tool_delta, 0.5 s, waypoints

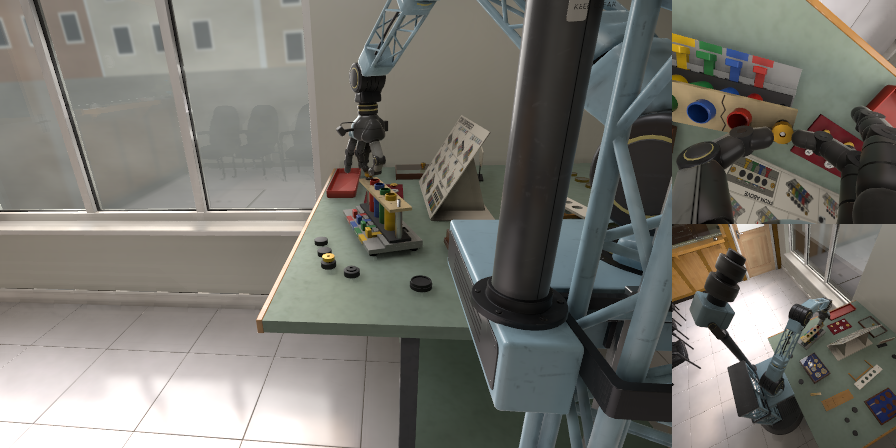R 88 297 1147, 0 100 1, -38 -1 93, 21, tips 0 -25 158, 30 96 176, 0 20 160, -30 96 176. Base. Camera 441, -2 38 93, 100 5 0

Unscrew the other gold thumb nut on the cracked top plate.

R502499501500501394485t500506497i500499501m500491496r500499500 B500500500
